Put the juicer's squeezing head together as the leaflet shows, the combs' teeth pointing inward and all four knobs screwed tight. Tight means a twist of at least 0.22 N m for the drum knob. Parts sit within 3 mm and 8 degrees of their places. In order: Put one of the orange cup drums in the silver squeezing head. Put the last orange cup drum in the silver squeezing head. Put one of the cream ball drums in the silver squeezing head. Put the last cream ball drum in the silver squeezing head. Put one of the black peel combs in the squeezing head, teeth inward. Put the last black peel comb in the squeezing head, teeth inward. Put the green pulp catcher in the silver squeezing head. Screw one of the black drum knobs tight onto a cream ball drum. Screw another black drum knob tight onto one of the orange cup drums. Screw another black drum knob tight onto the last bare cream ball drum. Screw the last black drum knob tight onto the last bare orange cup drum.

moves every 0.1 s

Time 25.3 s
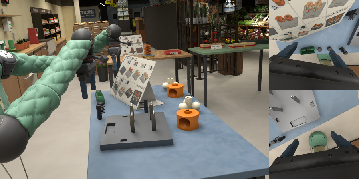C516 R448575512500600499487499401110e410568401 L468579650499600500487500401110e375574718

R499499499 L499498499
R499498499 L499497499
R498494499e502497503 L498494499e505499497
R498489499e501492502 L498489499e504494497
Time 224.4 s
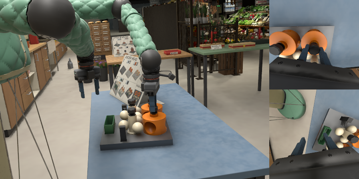C516 R441588546500600500584500554062e444496427 L513603522500600500466500406034e479491631

L499499502500552500500e500508496
L499499501500551500500
L499499501500552500500e500506494
L499499502500552500500
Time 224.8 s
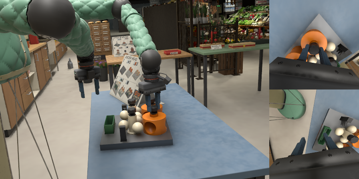C516 R441588546500600500584500554062e444496427 L513603522500600500414500449034e479491631

L499499502500552500500e500506495
L499499502500552500500
L499500501500551500500e500508495
L499500501500551500500
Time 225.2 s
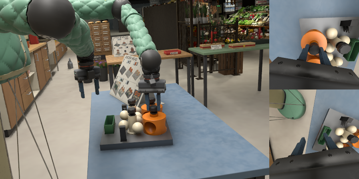C516 R441588546500600500584500554062e444496427 L513603522500600500406500534034e479491631

L499500501500551500500e500507494
L499500502500551500500
L499500502500551500500e500506495
L499500502500552500500
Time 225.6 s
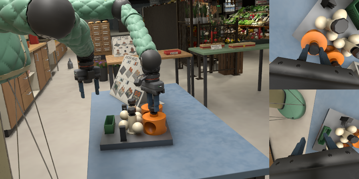C516 R441588546500600500584500554062e444496427 L513603522500600500458500591034e479491631

L499499502500553499500e500507496
L499499502500552499500
L499499502500552500500e500505495
L499499502500551500500
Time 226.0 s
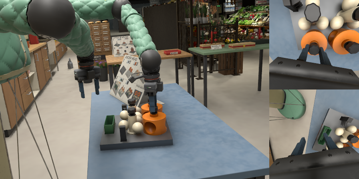C516 R441588546500600500584500554062e444496427 L512603522500600500534500594034e479491632

L499499502500551500500e500508496
L499499502500552500500
L498499502500540500500e500506495
L499499502500518500500
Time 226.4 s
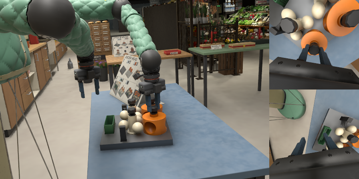C516 R441588546500600500584500554062e444496427 L512603522500600500584500554034e479492632

hold
hold
hold
L499499502500500500515
L499499502500500500512
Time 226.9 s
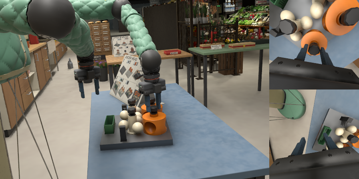C516 R441588546500600500584500554062e444496427 L512603522500600499585500552042e479491632

hold
hold
L498498501500488500500
L498498500500467500500e500505495
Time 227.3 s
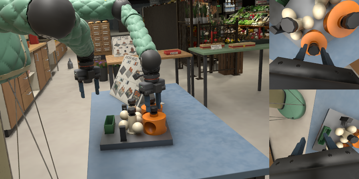C516 R441588546500600500584500554062e444496427 L512603523500600499576500565046e479492632

L499498500500453500500
L499498501500450500500e500507495
L499499501500448500500
L499499501500449500500e500505495
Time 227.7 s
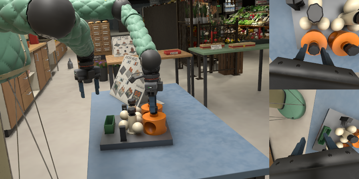C516 R441588546500600500584500554062e444496427 L512603522500600500519500598046e479492632

L499499501500449500500
L500498500500449500500
L499498501500449500500e500505495
L498499501500449500500
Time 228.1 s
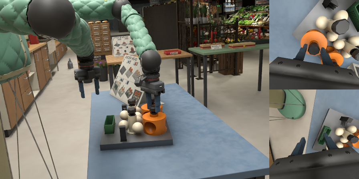C516 R441588546500600500584500554062e444496427 L513603522500600500445500583046e479491632

L499498500500448500500e500505494
L499499501500448500500
L499498501500449500500e500505495
L499499501500449500500
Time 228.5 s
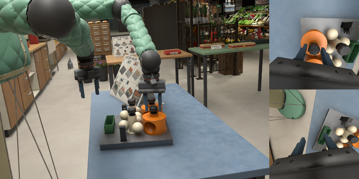C516 R441588546500600500584500554062e444496427 L513603522500600500401500510046e479491632

L499498501500448500500e500506495
L499499501500448500500
L499498501500449500500e500506495
L498499501500450500500
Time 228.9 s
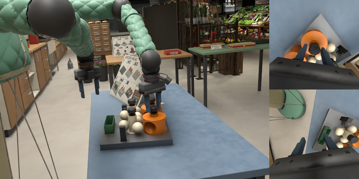C516 R441588546500600500584500554062e444496427 L513603522500600500417500445046e479491632

L499498501500449500500e500506495
L499499501500449500500
L499498500499449500500e500507496
L498498500499448500500
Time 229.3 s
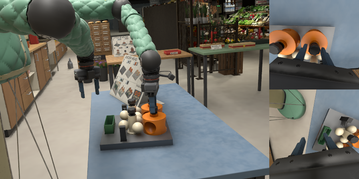C516 R441588546500600500584500554062e444496427 L513603523500600500491500400046e479491632

L499498501500449500500e500505495
L499499501500449500500
L499498500500460500500e500504494
L499499501500481500500
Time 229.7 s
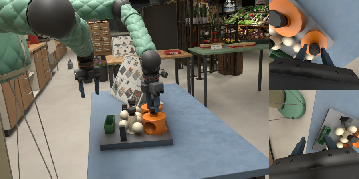C516 R441588546500600500584500554062e444496427 L513603523500600500550500413046e479491631

hold
hold
hold
L499498501500500500460
L499498501500500500460
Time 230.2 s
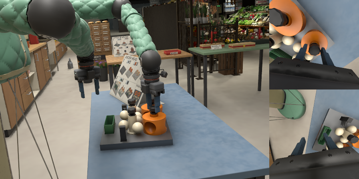C516 R441588546500600500584500554062e444496427 L513603523500600500553500415046e479491631

L499498500500500500460
L498498501500500500465
hold
hold
L498498501500512500500
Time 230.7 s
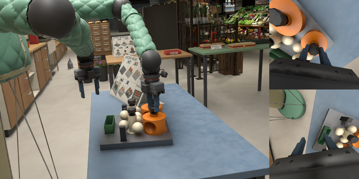C516 R441588546500600500584500554062e444496427 L513603523500600500553500415034e479491631

L498498501500532500500
L498498502500546500500e500507496
L498498502500551500500
L498498502500551500500e500507496
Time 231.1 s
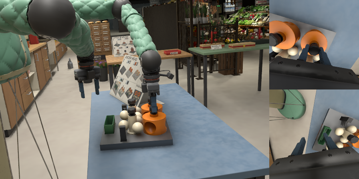C516 R441588546500600500584500554062e444496427 L513603523500600500504500400034e479491631

L498498502500552500500
L498498502500553500500e500506495
L498498502500552500500
L498498502500552500500e500506495
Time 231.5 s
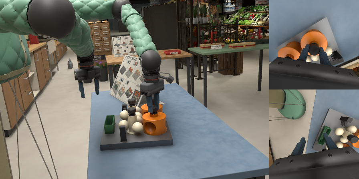C516 R441588546500600500584500554062e444496427 L513603522500600500426500433034e479491631

L499498502500551500500
L499498502500552500500e500506495
L499498502500551500500
L499498502500552500500e500508496
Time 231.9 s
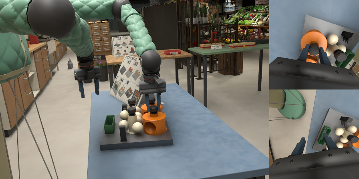C516 R441588546500600500584500554062e444496427 L513603522500600500400500504034e479491631

L499498502500552500500
L499498502500551500500e500506495
L499498502500551500500
L499498502500550500500e500506495
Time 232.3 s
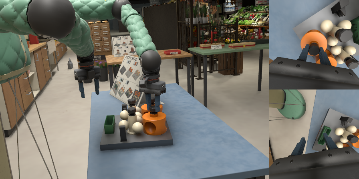C516 R441588546500600500584500554062e444496427 L513603522500600500432500573034e479492631

L499498502500551500500
L499498502500551499500e500506496
L499498502500551500500
L499498502500551500500e500506495
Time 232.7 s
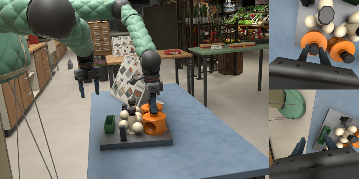C516 R441588546500600500584500554062e444496427 L512603522500600500504500600034e479492632

L499498502500550500500
L499498502500550500500e500506495
L499498502500551500500
L499498501500540500500e500506495
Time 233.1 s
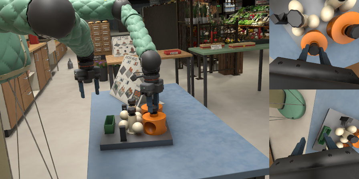C516 R441588546500600500584500554062e444496427 L512603522500600500564500577034e479492632

L499498501500521500500
hold
hold
hold
L498498502500501500526
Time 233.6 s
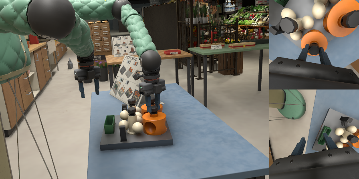C516 R441588546500600500584500554062e444496427 L512603522500600500582500557036e479492631

hold
hold
hold
hold
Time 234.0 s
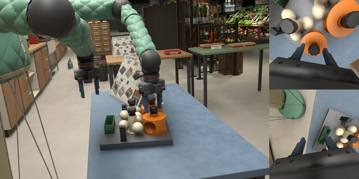C516 R441588546500600500584500554062e444496427 L512603523500600500582500557062e479492632

hold
L500493500
L500483500
L500472500
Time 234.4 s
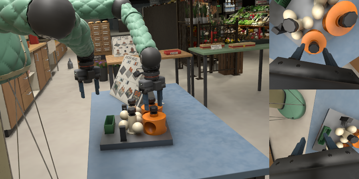C516 R441588546500600500584500554062e444496427 L512600523500600500582500557062e479490632

L499464501e500484502
L499460502e500483501
L499458501e499483503
L498465500e500488500
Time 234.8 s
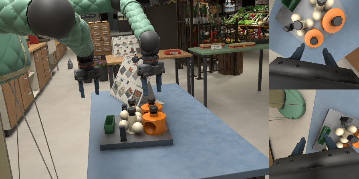C516 R441588546500600500584500554062e444497427 L512582523501600500582500557062e479480635

L500471499e500493498
L500479499e500495497
L498490501
L499492501
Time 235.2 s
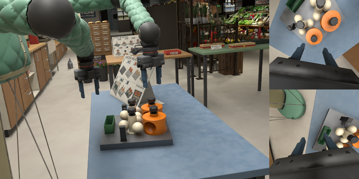C516 R441588546500600500584500554062e444497427 L512575522500600500582500557062e478475636

hold
hold
hold
hold
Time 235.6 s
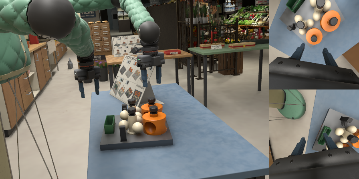C516 R441588546500600500584500554062e444496427 L512575522500600500582500557062e478475636

hold
hold
hold
hold
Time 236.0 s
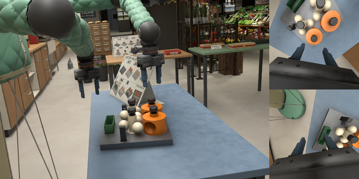C516 R441588546500600500584500554062e444496427 L512575522500600500582500557062e478475636

done
